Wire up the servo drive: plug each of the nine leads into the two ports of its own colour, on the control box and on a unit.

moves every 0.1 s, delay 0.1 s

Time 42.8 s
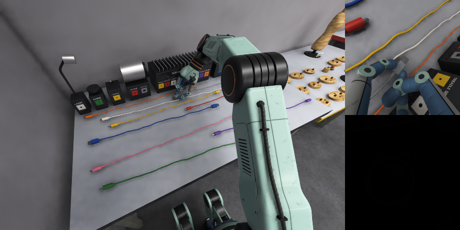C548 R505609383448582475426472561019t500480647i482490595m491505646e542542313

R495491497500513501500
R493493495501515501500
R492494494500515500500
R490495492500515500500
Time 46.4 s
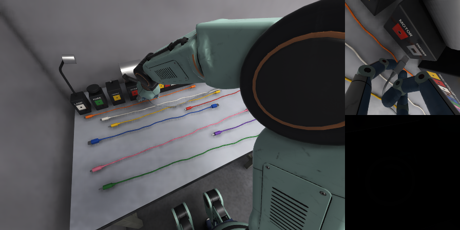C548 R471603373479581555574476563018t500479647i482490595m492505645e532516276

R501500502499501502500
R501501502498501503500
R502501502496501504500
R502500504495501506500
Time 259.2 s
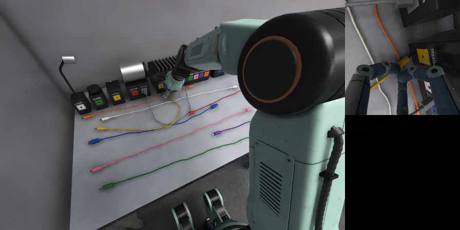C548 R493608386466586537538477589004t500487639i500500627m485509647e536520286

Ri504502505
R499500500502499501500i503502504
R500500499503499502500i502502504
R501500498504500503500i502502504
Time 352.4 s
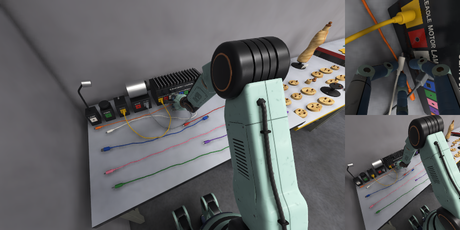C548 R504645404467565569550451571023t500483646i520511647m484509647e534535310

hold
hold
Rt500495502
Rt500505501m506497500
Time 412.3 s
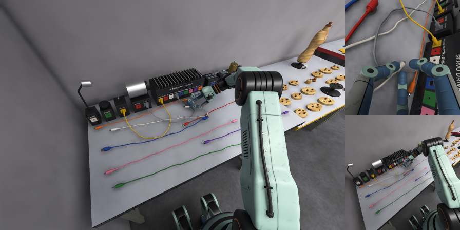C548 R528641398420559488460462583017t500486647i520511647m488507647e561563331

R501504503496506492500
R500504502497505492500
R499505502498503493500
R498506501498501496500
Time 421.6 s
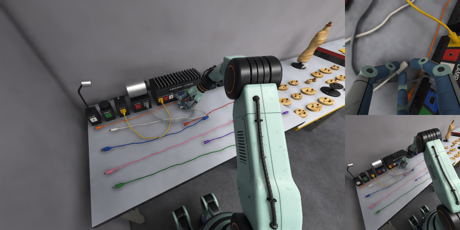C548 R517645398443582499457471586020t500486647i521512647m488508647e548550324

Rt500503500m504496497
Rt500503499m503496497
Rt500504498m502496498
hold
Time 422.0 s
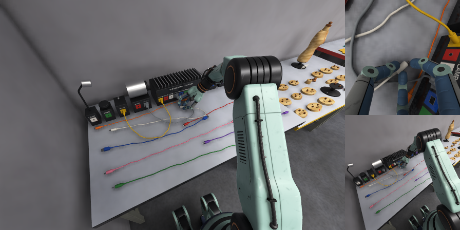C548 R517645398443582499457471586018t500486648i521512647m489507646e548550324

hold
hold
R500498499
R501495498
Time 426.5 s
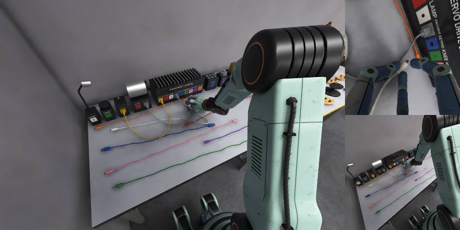C548 R526642394457566562553462576018t500487647i521512647m489507646e546530305

R496501505500494500500
R497500503500496500500
R498500501500497500500
hold
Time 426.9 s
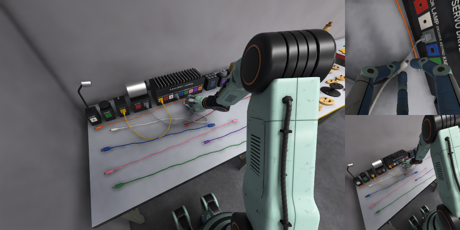C548 R525643396452566558546462580018t500487647i521512647m489507646e547532308

hold
hold
R501500499
R502500497500501500500
R503500496
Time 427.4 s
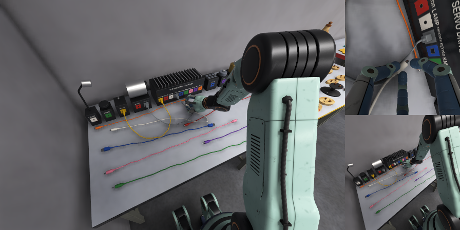C548 R525643396452566558546462581018t500487647i521512647m489507646e548532308

R504500495500501500500
R505500494500502500500
R505500494500502500500
R505500494500502500500
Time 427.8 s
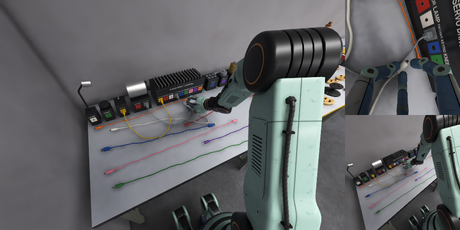C548 R527643394453566559548462579018t500487647i521512647m489507646e548531307

R505500494500502500500
R505501495500502500500
R504503496
R502504498
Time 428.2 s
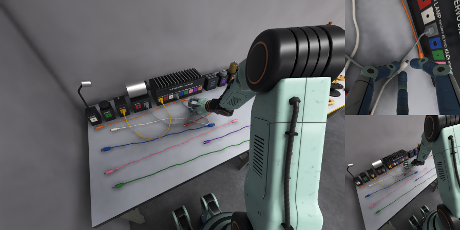C548 R529643391455565561550462578018t500487647i521512647m489507646e548530306

R501503499
hold
hold
hold
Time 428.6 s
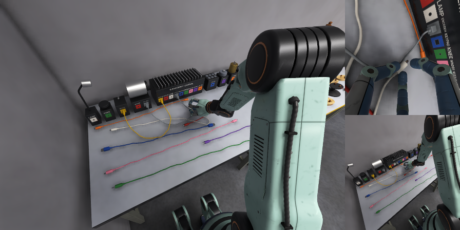C548 R529644391455566561550462578018t500487647i521512647m489507646e549530306

hold
hold
R500501500
R499502500
R499502500
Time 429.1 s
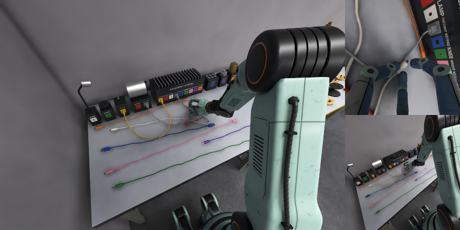C548 R529644391455566561550462578018t500487647i521512647m489507646e549530306

R500502500
R500502500
R500502500
R500503500
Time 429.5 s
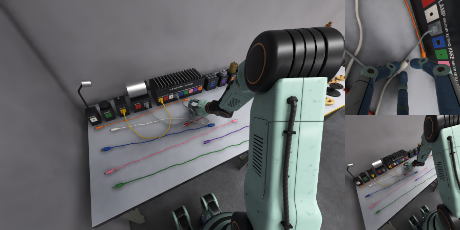C548 R529645391455565561550462578018t500487647i521512647m490507645e548531307

hold
Rt500499500m497499502
Rm494499503
Rm493498504
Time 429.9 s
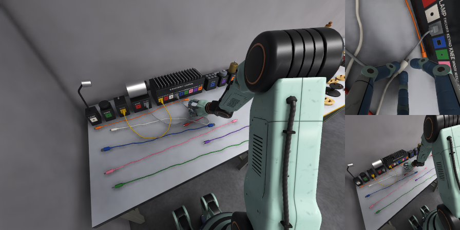C548 R529645391455565561550462578018t500486647i521512647m490508646e548531307

Rt500500499m493497503
Rt500501499m496497501
Rm498497499
hold
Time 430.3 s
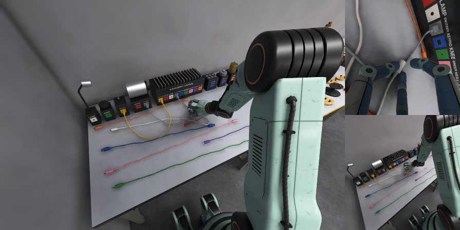C548 R529645391455565561550462578021t500486646i521512647m486507649e548531307

hold
R501500500
R501498500
R500496500500501500500
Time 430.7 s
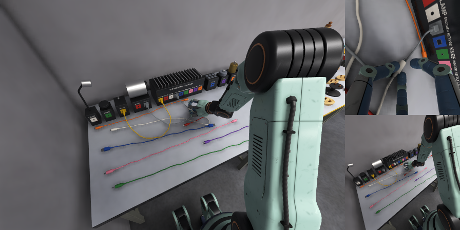C548 R529645391455566561550462578021t500486646i521512647m486506648e549531307

R500495499500505500500
R499494499500509500500
R498496500500511500500t500501500m506502498
R499499500500512500500t500502501m510503497
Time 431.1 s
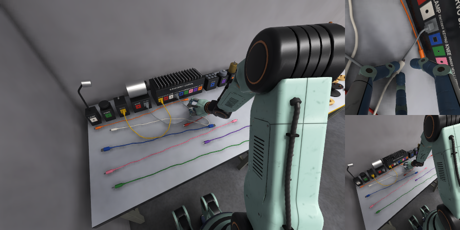C548 R529643391461566564557462573022t500486646i521512647m484505648e547529304

R499500500500513500500m513504495
R499500500500513499500t500503501m511501496
R499500500500513499500t500501500m501499500
R498500499500513500500t500499499m494497502
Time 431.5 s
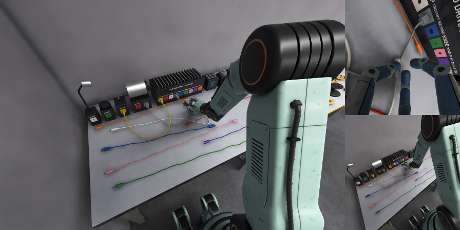C548 R529643391474566571570462561015t500488648i521512647m497510644e544527302

R498500500500513500500m492498503
R499499501500513500500
R500499500500513500500m497500501
R500500500500513500500
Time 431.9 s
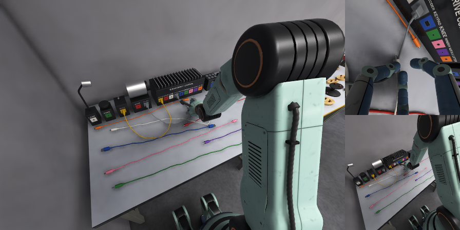C548 R529643391488566574580462546018t500487646i521512647m489507646e540527301

R499500500500513500500
R499500501500513500500
R500500501500511500500
R500501501500508500500
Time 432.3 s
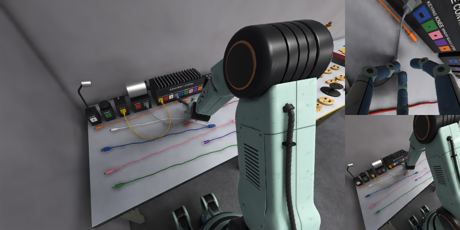C548 R529643391502566575588463530019t500487646i521512647m489507647e536527300

R500501500500506499500
R500501500500504499500
R500500500
hold
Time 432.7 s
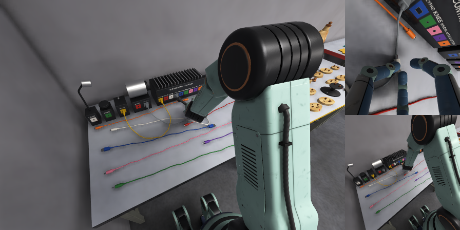C548 R529643391508566575589462523018t500487646i521512647m489507646e534528300

Rm498499501
Rm499499500
hold
hold
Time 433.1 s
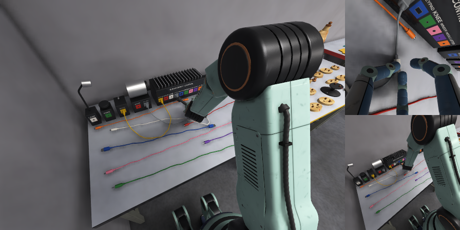C548 R529643391508566575589462523019t500487646i521512647m488507647e534528300

hold
Rm500501500
hold
R501499500m500501501
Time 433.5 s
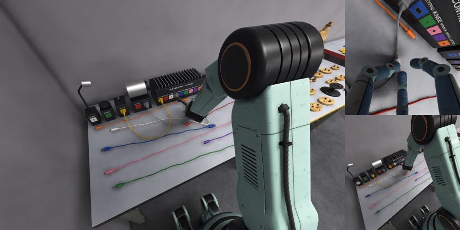C548 R529643391508566575589462523018t500487646i521512647m489507646e534528300

R501497500
R500496500
R500496501m500499500
R500497501
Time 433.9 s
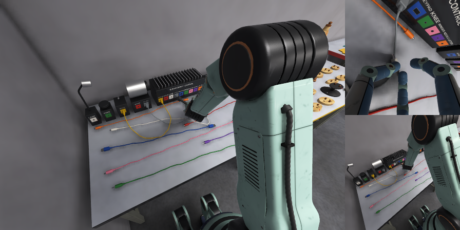C548 R529642391508566575589462523019t500487646i521512647m488507647e535527300

hold
hold
Rt500493500i498499499m494504499
Rt500492500
Rt500494500i499499500
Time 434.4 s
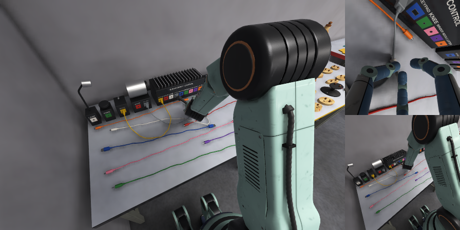C548 R529641392508566575589462523020t500485646i521512647m487507647e535527299

hold
hold
hold
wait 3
R500500500500498500500
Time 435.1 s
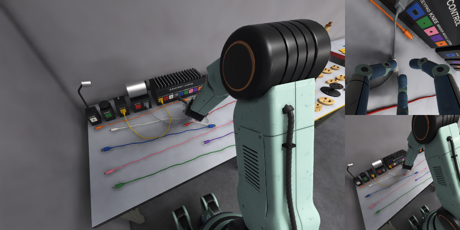C548 R529641392508566575589462523027t500479646i520511647m482511646e535527299

R500500500500496500500
R501499500500494500500
R501499501500491500500
R500499500499487501500
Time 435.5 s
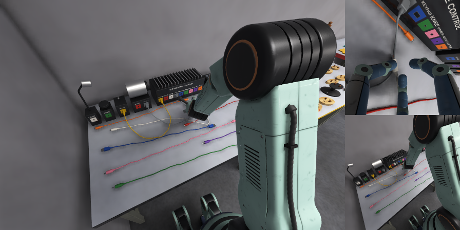C548 R529641392503566575587462530027t500479646i520511647m482511646e536526299

R501500500499485501500
R502499500499485500500
R501499500499484500500
R500499501499484500500
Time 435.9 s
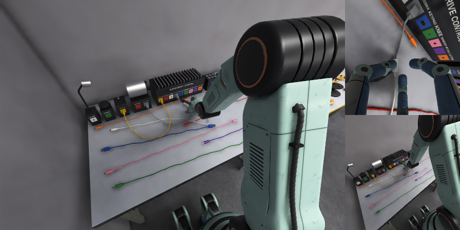C548 R529641392487567573579463548027t500479646i520511647m482511646e540526299

R501500501499484500500
R501500501499484500500
R501500501499483500500
R501501501499484500500
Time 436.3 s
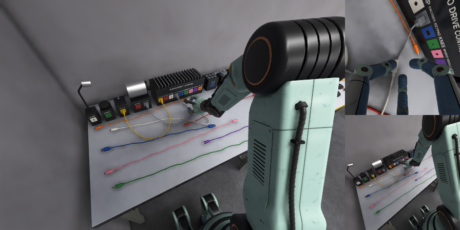C548 R529640392470568567565463567027t500479646i520511647m482511646e544526300

R500500501499484499500
R500500501499484499500
R501500502499484499500
R501500502499484500500
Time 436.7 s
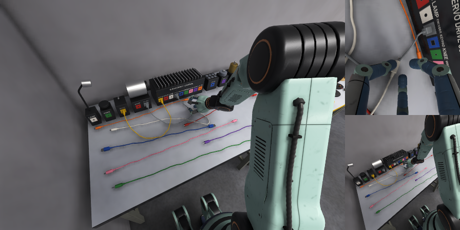C548 R529641392456569557547464581027t500479646i520511647m482511646e548528304

R500500502499484500500
R501501502499485499500
R500501501499485499500
R500502501499488499500
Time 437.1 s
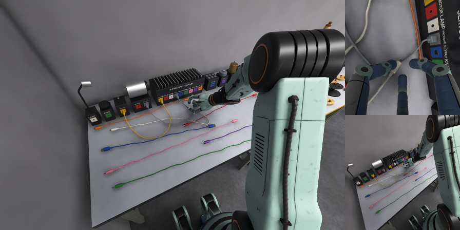C548 R529641393444570544526465590027t500479646i520511647m482511646e551532308

R500503501499491499500
R500504500500494499500
R501503500500496500500
hold
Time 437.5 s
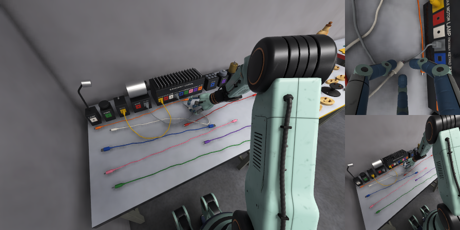C548 R529642393440572536514465593027t500479646i520511647m482511646e553534311

hold
hold
R499502501
R499503501
R499504501
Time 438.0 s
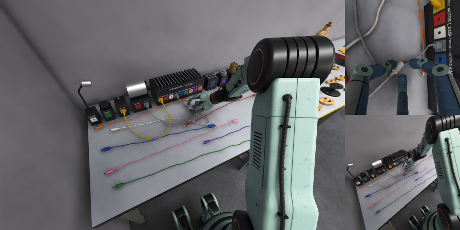C548 R529643393440572535513465593027t500479646i520511647m482511646e553535312

R500503500
R500503500
R499503500
R499503500
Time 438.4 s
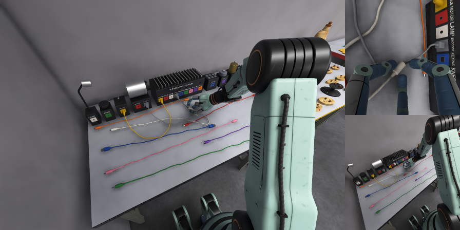C548 R529644393440572535513465593027t500479646i520511647m482511646e553536313

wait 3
Rt500502500i498499500m501499500
hold
Rt500501500
hold
hold
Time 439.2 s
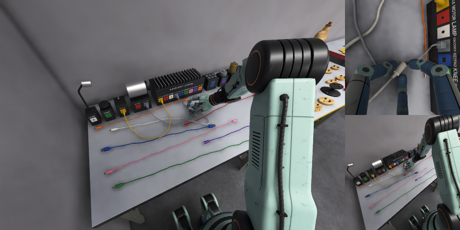C548 R529645393440572535513465593024t500481646i518510647m483510646e553536313

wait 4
R501501500
R501501499
R501501499
hold
hold
hold
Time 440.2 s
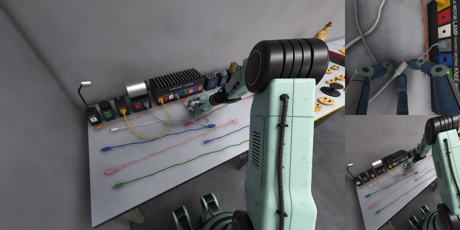C548 R529645393440571535513465593024t500481646i518510647m483510646e553537313

Rt500510500i497498500m506496500
Rt500508502
Rt500508500m506497500
Rt500505499m506496500
Rt500506496i499500500m507495499
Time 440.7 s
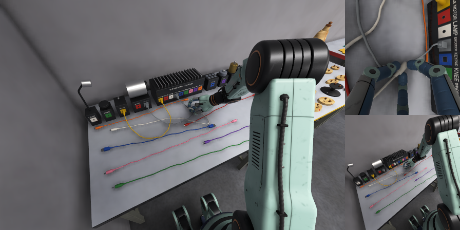C548 R529645393440572535513465593015t500487648i516509647m487509648e553537313

Rt500506495m508493498
Rt500506494m510490495
Rt500505495m510487493
Rm508486493
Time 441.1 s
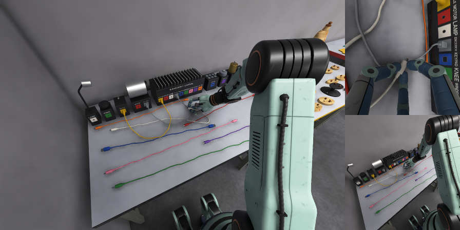C548 R529645393440572535513465593014t500488645i515509647m488509649e553537313

hold
hold
hold
hold
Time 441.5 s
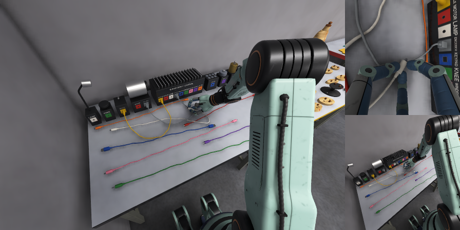C548 R529645393440572535513465593014t500486645i515509647m488506649e553537313

R500498500
R500496500
R500495499
R499495499501503501500
R499495500503505503500
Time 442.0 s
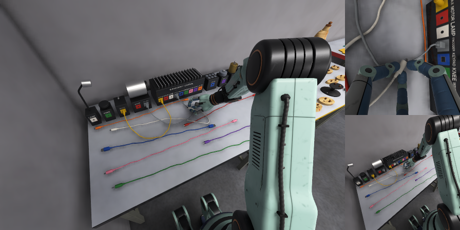C548 R529644392440572535513465593014t500486645i515509647m488506649e553536312

R499496500503506504500
R500497498503506505500
R500498499503505504500
R500498499503504503500
